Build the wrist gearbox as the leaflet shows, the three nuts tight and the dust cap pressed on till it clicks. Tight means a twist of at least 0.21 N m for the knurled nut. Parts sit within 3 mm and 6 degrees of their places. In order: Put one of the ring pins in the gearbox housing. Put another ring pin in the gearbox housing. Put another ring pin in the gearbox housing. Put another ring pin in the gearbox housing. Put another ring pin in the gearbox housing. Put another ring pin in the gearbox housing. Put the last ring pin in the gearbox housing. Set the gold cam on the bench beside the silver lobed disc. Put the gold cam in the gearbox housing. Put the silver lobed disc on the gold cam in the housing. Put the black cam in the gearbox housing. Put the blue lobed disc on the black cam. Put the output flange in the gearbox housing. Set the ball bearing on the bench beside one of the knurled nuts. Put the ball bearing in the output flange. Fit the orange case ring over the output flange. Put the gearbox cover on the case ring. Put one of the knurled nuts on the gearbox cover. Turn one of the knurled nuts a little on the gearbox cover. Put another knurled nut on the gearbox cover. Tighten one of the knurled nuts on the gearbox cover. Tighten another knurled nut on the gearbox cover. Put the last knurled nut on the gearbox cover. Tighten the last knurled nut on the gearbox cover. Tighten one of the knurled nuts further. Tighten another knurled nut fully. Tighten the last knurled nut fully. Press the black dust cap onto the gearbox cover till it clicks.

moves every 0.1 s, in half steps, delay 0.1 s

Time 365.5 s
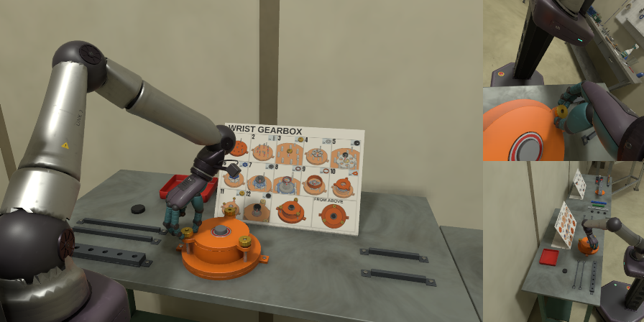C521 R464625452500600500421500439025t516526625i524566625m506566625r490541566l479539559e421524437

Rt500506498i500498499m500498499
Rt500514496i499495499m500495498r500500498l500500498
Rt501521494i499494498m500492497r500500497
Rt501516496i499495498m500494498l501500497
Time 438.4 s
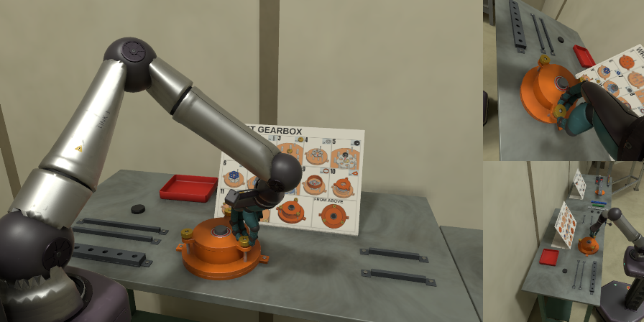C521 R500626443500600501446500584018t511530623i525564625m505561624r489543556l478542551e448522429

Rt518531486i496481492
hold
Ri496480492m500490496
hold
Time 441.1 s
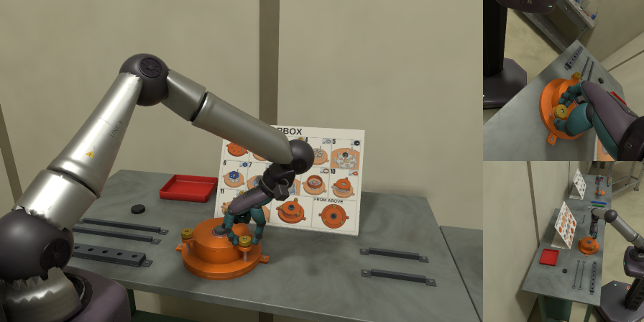C521 R500626443500600501401500513031t515524624i524570625m506570625r490540566l478539559e453530433

Rt500505500i500495500m500495500
Rt500505500m500495500
Rt500501500i500495500
Rt501511497i499496499m500495498r500500499
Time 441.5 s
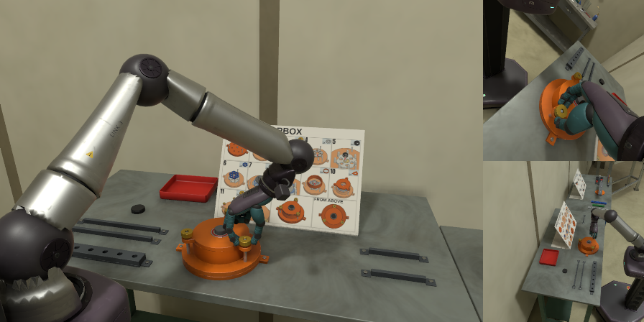C521 R500626443500600501401500513024t515527625i524566626m506566626r490540566l478539559e453530433

Rt502524492i498490497m500489495r500500497l501501498
Rt504535485i497484494m499484492
Rr500500497l501501497
Rt505534486i497483494m499483493r500500497
Rt505533486l501500498
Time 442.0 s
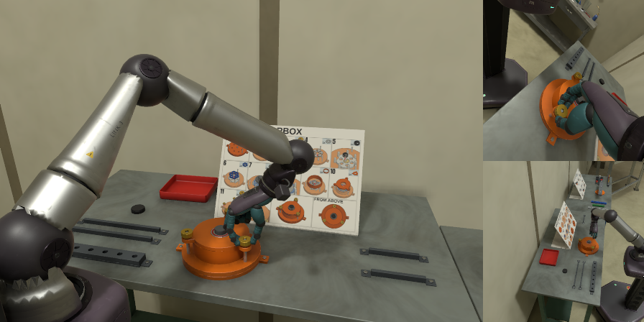C521 R500626442500600500401500513020t514530624i524565625m505565625r490540563l479540557e453530433

Rr500500497l500500498
hold
Ri498483494r500501497l500500498
R498498501500506500500
R498498501500520500500r500501498l500501498
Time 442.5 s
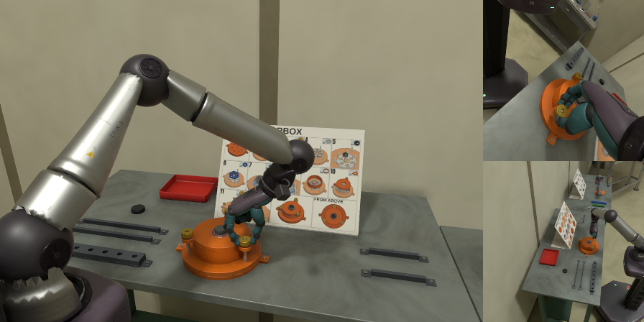C521 R500626443500600500401500513020t514529624i524565625m505565625r490541558l478540553e453530433

R497498499500534500500
R497498499500542500500
R498498501500544500500r500501499l500501499
R500498500500540500500
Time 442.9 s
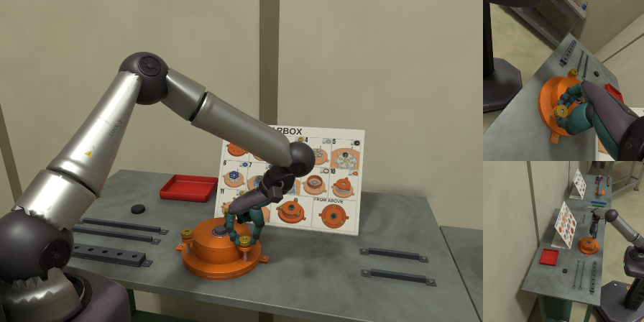C521 R500626442500600500405500530020t511529624i524564625m505565625r490541557l478541552e453529433

R499498498500534500500t509534485r500501499l500501499
R499498498500528500500
R499498498500526500500t512534486r500501499
R497498499502524499500
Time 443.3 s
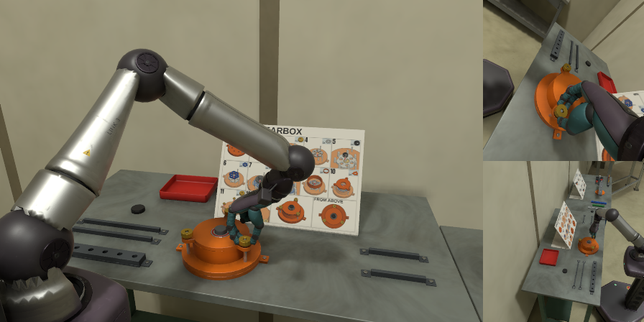C521 R500626443500600500412500547019t509530624i525564625m505564625r490542556l478542551e452528432

R497498499502524499500
R497498499502522499500
R500498500500522500500t512534485
R500498500500522500500
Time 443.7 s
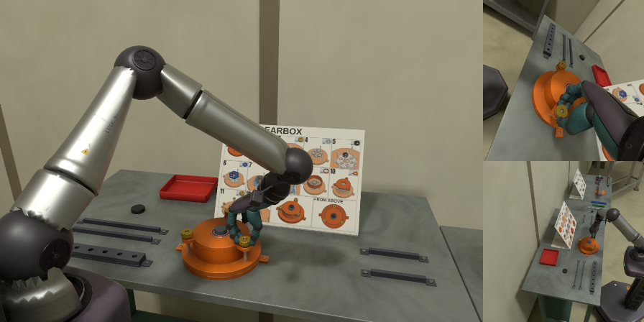C521 R500626442500600500419500558019t511529624i525563625m505564625r490543556l478542551e452526431

R500498500500522500500
R500498500500522500500
R500498500500522500500t514534485i496484494
R500498500499518498500
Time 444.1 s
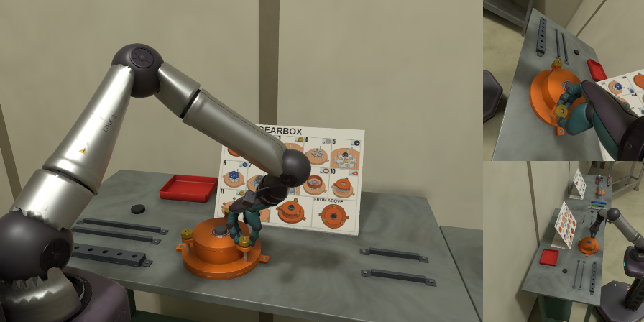C521 R500626442499600500426500567019t510530624i525563625m505565625r490543556l478542551e451525430

R500498500499514498500
R499498498500510500500
R497498497500508500500t515534484i496482493m500486493
R496498495500508500500
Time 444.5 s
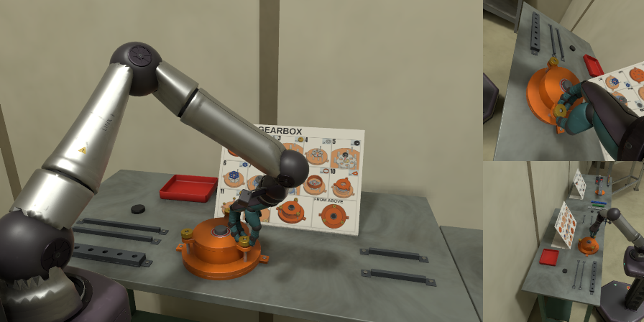C521 R500626443500600500431500572018t512530624i524565625m505562624r490543556l478542551e450525430

R496498495500508500500
hold
Rm500488495
hold
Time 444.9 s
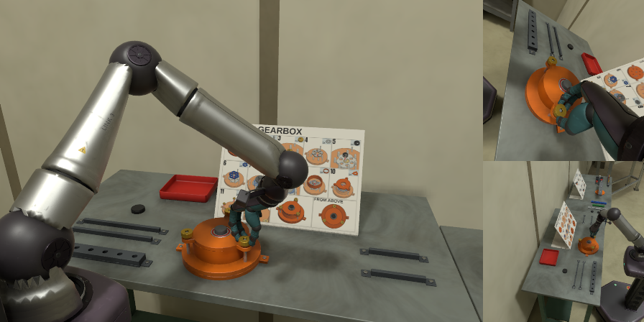C521 R500626443500600500433500575018t512530624i523565625m505561624r490543556l478542551e450524430

hold
R497498499500500500500
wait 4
Rt508518495i498489497m500495498
Rt499500500i500499500m500500501
Rt500498500i500502500m500502500
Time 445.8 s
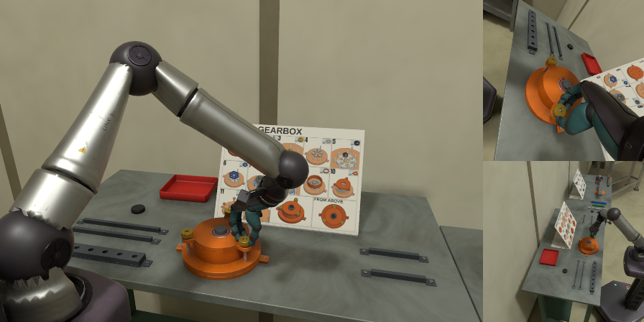C521 R500626443500600500433500574019t513529624i523566625m505561624r490543556l478542551e450524430

Rt501497500i500504500m500504500
R498500496t502495500i500506500m500507500r500499502l500499501
Rt503496500i500504500m501507500r500497503l501498505
Ri501500500r500498506l500499503
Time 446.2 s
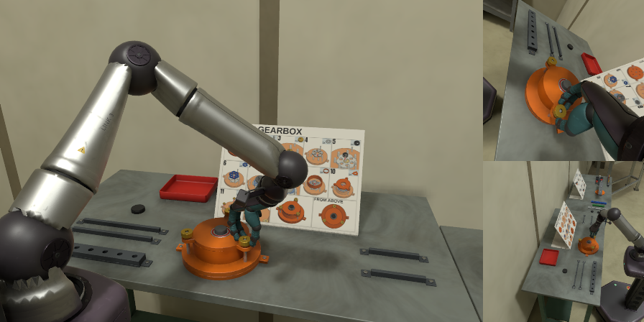C521 R500626443500600500433500575029t513524624i524571625m505567625r490542557l478542552e450524430

Rt501500500i500498500m501502500r500499504l501498505
R498498496500492500500l501499504
R498498495500478500500r500500502
R498498495500454500500r500500502
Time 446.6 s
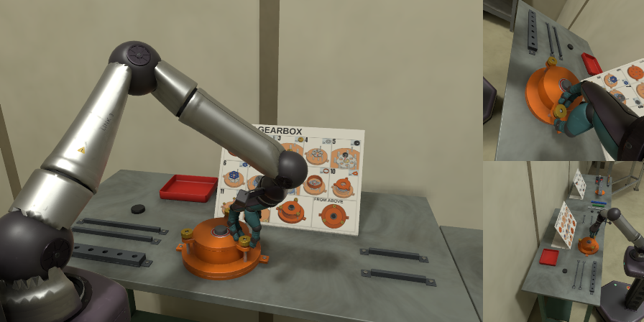C521 R500626443500600500432500573031t515523624i524570625m506570625r490540562l479539558e450524430

R498498496500430500500r500500502l500500502
R497500499500420500500r500500502
R499500498500428500500r500500502
R499500498500440500500r500500502
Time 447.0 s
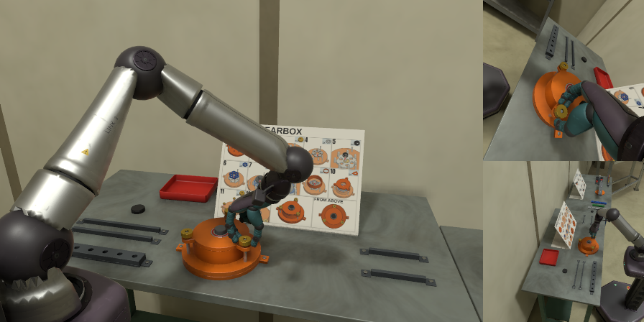C521 R500626443500600500412500548031t515523624i524569625m506570625r490540564l479539559e452527431

R499498498500448500500
R500498500500458500500
R498498501
hold
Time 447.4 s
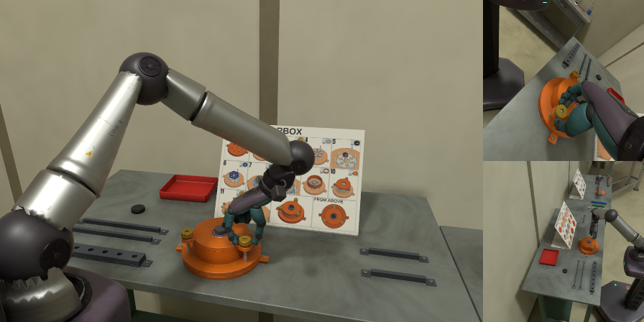C521 R500626443500600500401500516031t515523624i524569625m506570625r490540566l479539560e453530433

hold
Rt500505500i500495500m500496500
hold
Ri500495500m500496500
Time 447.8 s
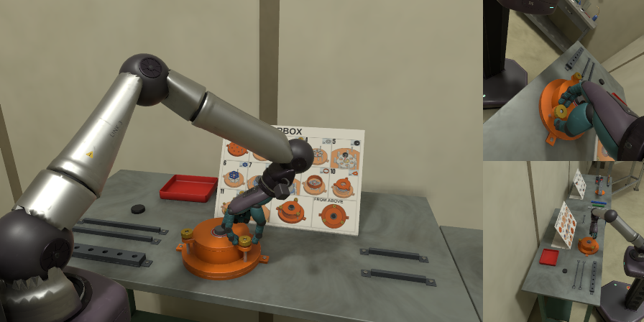C521 R499626443500600500401500513029t515524624i524568625m506569625r490540566l479539560e453530433

Rt500499500i500499500m500496501
Rm500496501
Rt500501500i500498500m500501500
Rt501515497i499492498m500495497r500500499l500500499
Rt503525492i498487496m500490495r500500497l501500497
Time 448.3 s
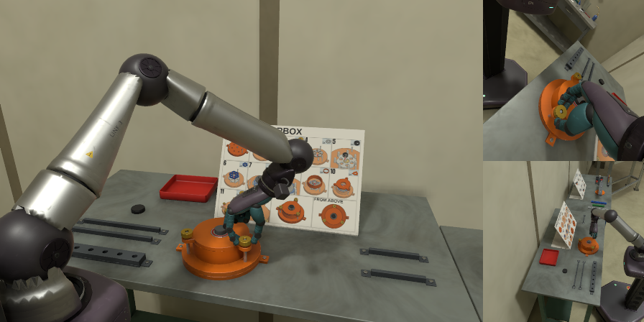C521 R499626443500600500401500513025t515525625i524566626m506565626r490540566l479539560e452530433

Rt503526491i498486495m500489495
Rt503526491i498485495m499488495r500500497
Rm499488495r500500497l501500497
Rt503526491i497485495
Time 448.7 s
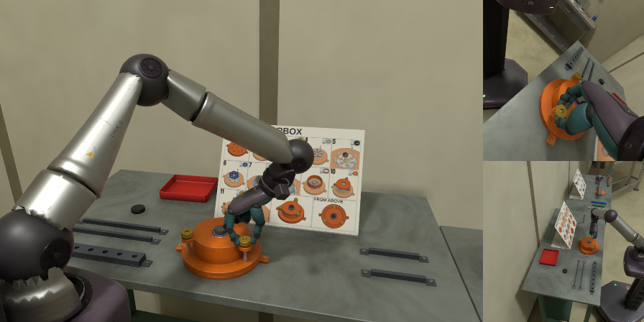C521 R500626443500600500401500513021t514528624i524564625m506564625r490540562l479539557e453530433

R499498498t504528490i497484495m500487495r500500497
Rt504529489r500500497l500500498
R499498498500502500500t505534485i497481493m500485493l500500498
R499498498500516500500t505534486r499501498l500500498
R499498498500530500500l500501498
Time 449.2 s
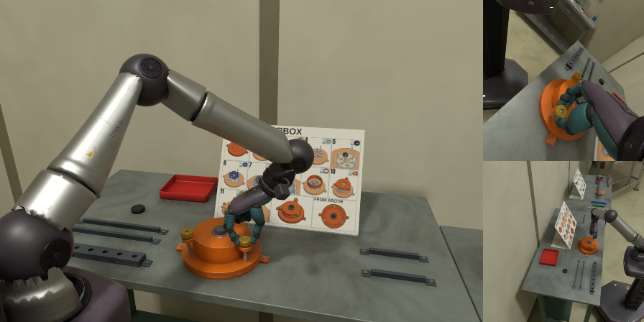C521 R499626443500600500401500513020t514528624i524564626m506564625r491540558l479539553e453530433

R499498498500540500500r499501499
R499498498500542500500
R499498498500540500500t508534486r500501499l500501499
R499498498502536499500
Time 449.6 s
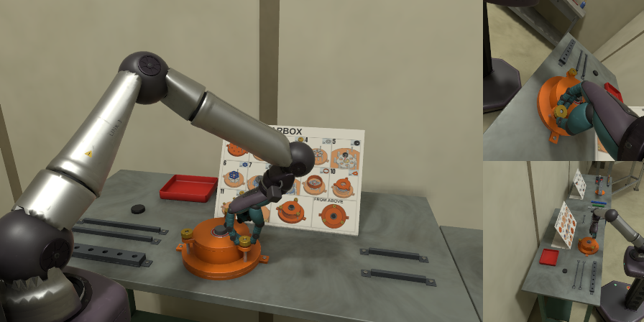C521 R499626443500600500406500534020t510529624i524563625m507564625r490541557l479540552e452528432

R499498498502530499500t511534485r500501499
R499498498500526500500
R499498498500522500500t513534486r500502499l500501500
R498498496500520500500
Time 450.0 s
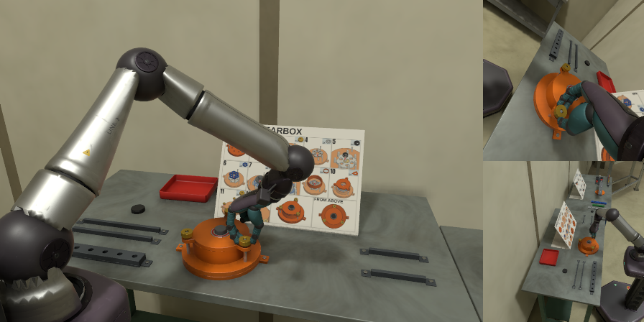C521 R500626443500600500412500548019t509530623i525563625m507563625r490542556l478541551e452527431

R498498496500518500500t515533486
R499498498500514500500
R499498498500510500500t517533486i496481493
R499498498502508499500
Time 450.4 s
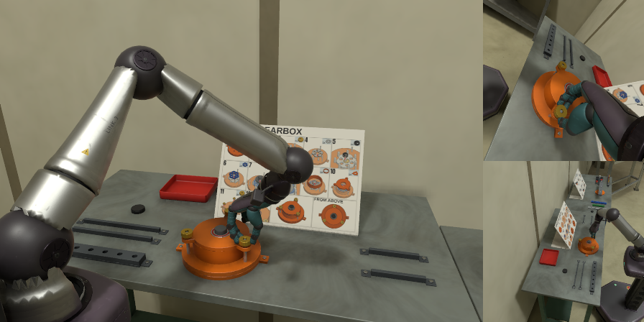C521 R500626443499600500418500557018t508530623i525563625m507563624r490543556l478542551e452526431

R498498496501510497500t518534485
R498498496499510498500
R499498498499510498500t519534484
R499498498500508500500
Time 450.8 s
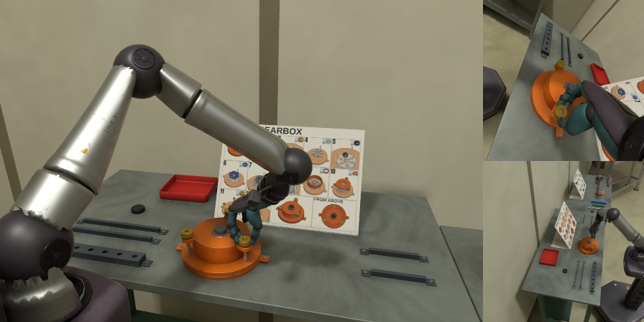C521 R500626443500600500421500561019t513529624i525563625m507564625r490543556l478542551e451526430

R499498498500508500500
R499498498500500500500
Rt512534485i495481492m499483493
hold
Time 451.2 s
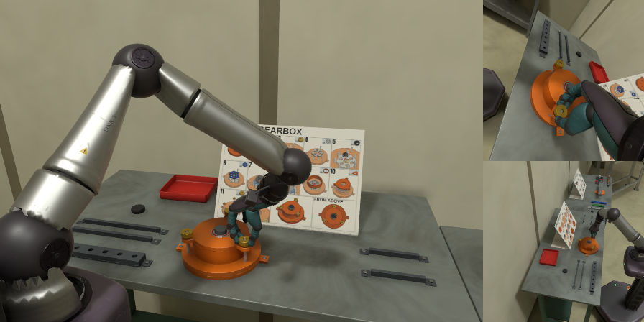C521 R500626443500600500422500562020t515529624i525563626m507565625r490543556l478542551e451525430

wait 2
Rt510528489i498484494m499487495
Rt504511497i499494498m499495498
Rt500499500i500501500m500501500
Rt500497500i499503500m500503500
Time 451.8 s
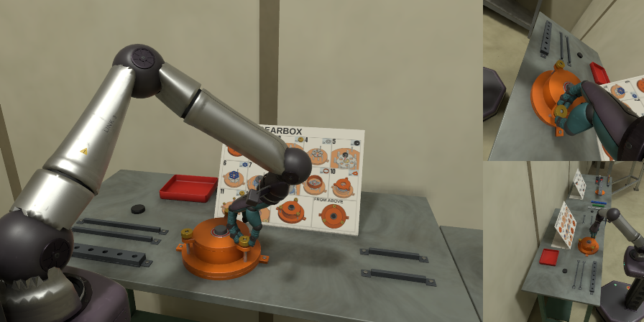C521 R500626443500600500421500561021t515528624i524564625m506565625r490543556l478542551e451526430

Rt501496500i499505500m501505500
R499500498t501493500i499507500m500508500r500499502l500500502
Rt500495500i500506500m500504500r500498506l501498505
Rt500498500i500503500r500498504l501496505
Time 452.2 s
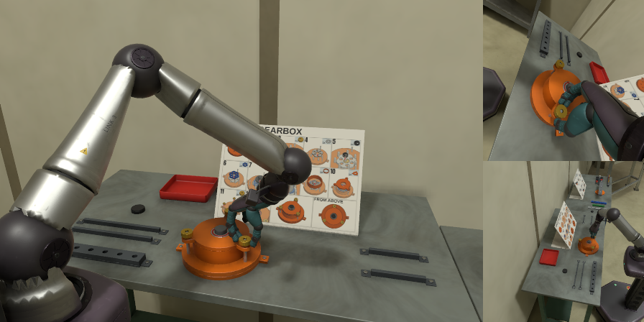C521 R500626443500600500421500562034t515522624i523571626m507572625r490543557l478542552e451525430

Rr500498506l501498505
Ri500499500r500499505l500500503
Rl500500503
hold
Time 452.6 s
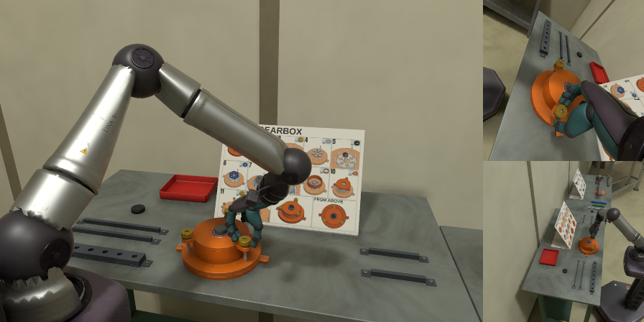C521 R500626443500600500421500562035t515521624i523572626m507572625r490540565l478539559e451525430

Rr500500501
hold
Rr500500501
R497488499
R493468503
R476454520t500492500i500508500m500508500
R448458545
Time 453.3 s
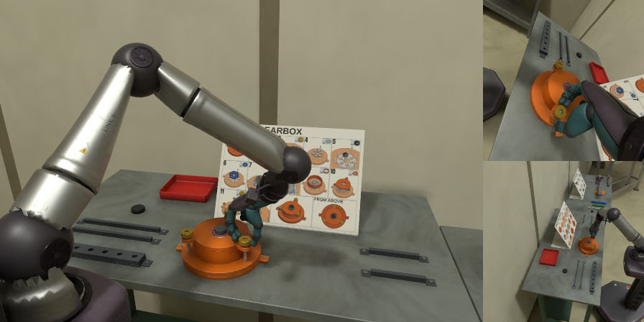C521 R499624443500600500421500562035t515521624i523572626m507572625r490540566l478539559e450525430

R420472569t500494500
R403484586
R398490590
R396492591
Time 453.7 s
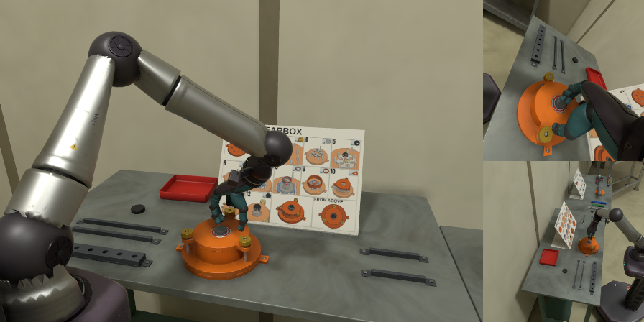C521 R487618455500600500421500562050t515514624i523580626m507580625r490540566l478539559e437518429

R396494591
R395496589
R396498591
R396498591
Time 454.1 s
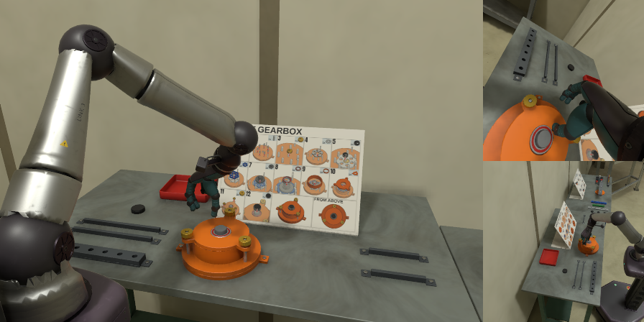C521 R472618468500600500421500562051t515514624i523580626m507580625r490540566l478539559e428517429

R396498591
R398498590
R396502591
R398504590
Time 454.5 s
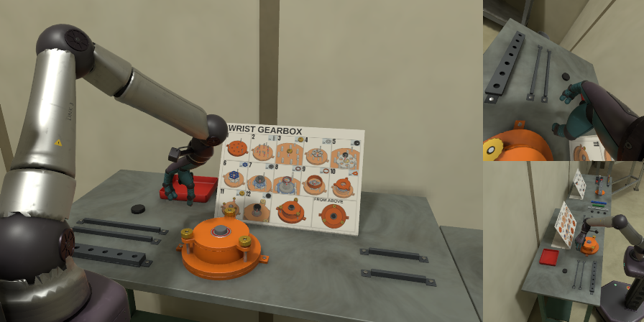C521 R452618486500600500421501562051t515514624i523580626m507580625r490540566l478539559e416517430

R397508588
R397512588
R397518588
R400526589
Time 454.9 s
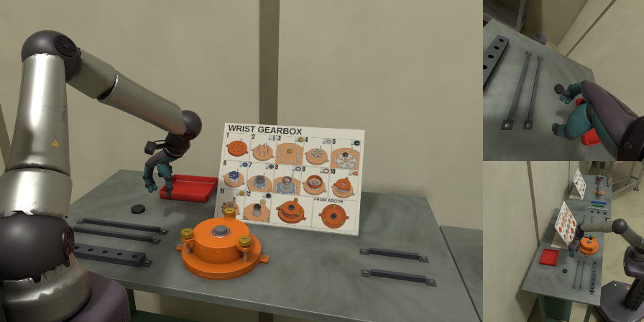C521 R437619499500600499421501562051t515514624i523580626m507580625r490540566l478539559e410520432

R405538585
R412554577
R429566561
R455568540
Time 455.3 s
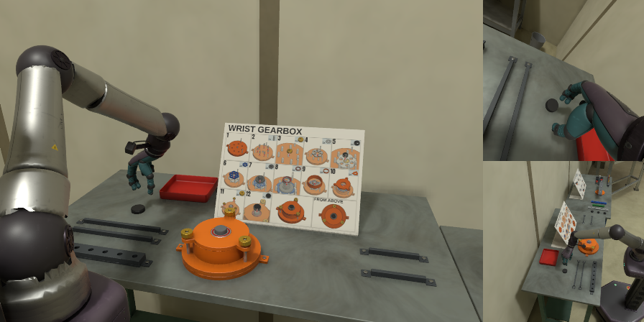C521 R419626515500600499421501562051t515514624i523580626m507580625r490540566l478539559e403530439

R478556519
R494534505
hold
hold
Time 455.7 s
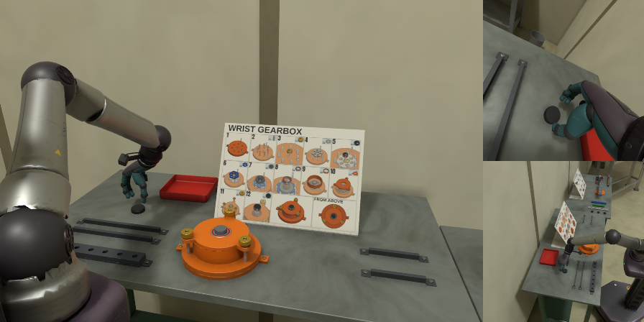C521 R415635519500600500421501562051t515514624i523580626m507580625r490540566l478539559e402534442

R501500497
hold
R501500497
R501512497
R503526497
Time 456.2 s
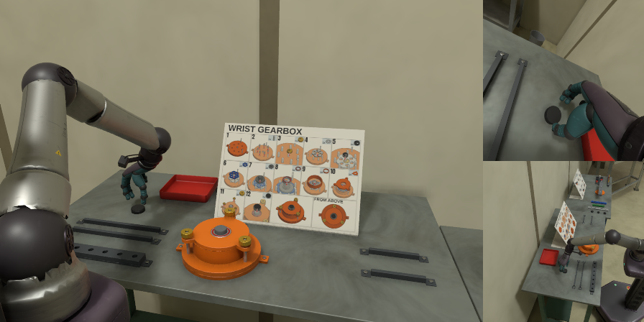C521 R415636519500600500421500562051t515514624i523580626m507580625r490540566l478539559e402534442

R503536497
R503536497
R501530497
R501522497
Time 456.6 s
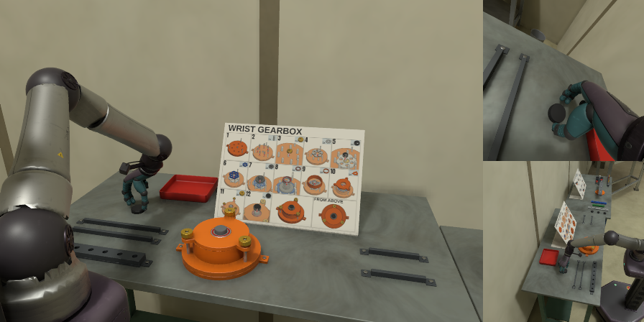C521 R415642519500600500421500562051t515514624i523580626m507580625r490540566l478539559e403538444

hold
R501504497
hold
Rt500505500i500495500m500495500
Rt500506500
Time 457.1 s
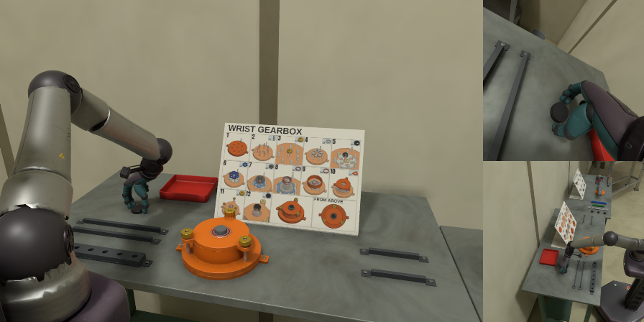C521 R415644519500600500421500562051t515514624i523580626m507580625r490540566l478539559e403539445

Ri500495500m500495500
Rt500504500i500494500m500495500
Rt500503500i500494500m500495500
Rt500499500i500494500m499500500
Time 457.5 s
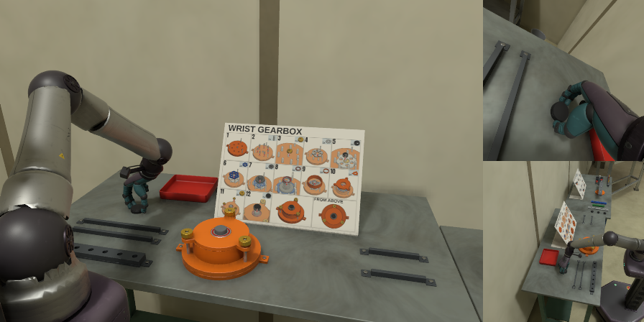C521 R415644519500600500421500562040t515519624i524575626m507574625r490540566l478539559e403539445

Rt500504499i500498499m499499499
Rt501512498i499495499m500495499r500500498l501501498
Rt502520496i499492498m500491498r500500497
Rt502520496i499490498m500491498l501500497
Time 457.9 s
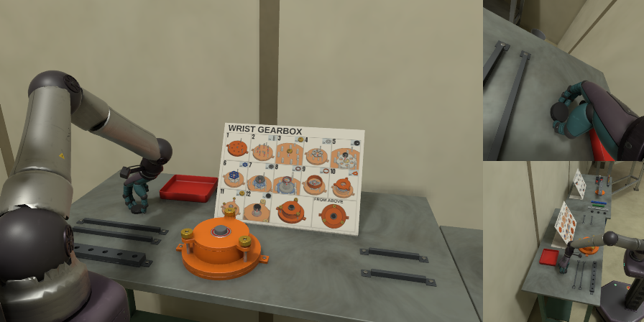C521 R415644519500600500421500562038t515519624i524573625m506573625r490540566l479539559e403539445

Rt501520496i499489498m500490497r500500497l500500498
Ri499488498r500500497l500500498
Rr500500497l500500498
Rr500500497l501501498
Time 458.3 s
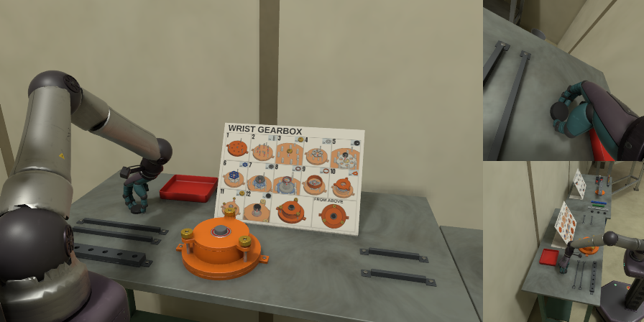C521 R415644519500600500421500562036t515521624i524573626m507572625r490540562l479540556e403539445

hold
Rt502520495m499490497r500501497l500501498
hold
R501490497
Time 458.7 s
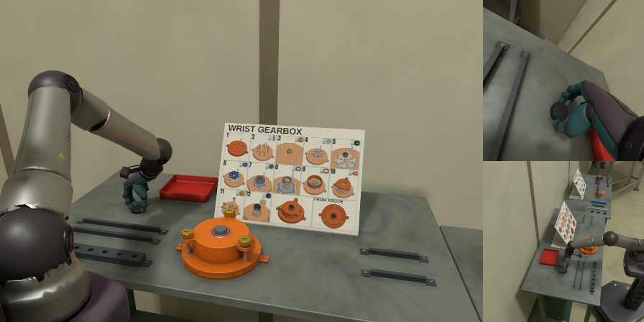C521 R415644519500600500421500562036t515521624i524573626m506572625r490541558l479541553e403539445

R503468497r499501498l500501498
R510438489
R526406475501498502500
R546396457r500502499
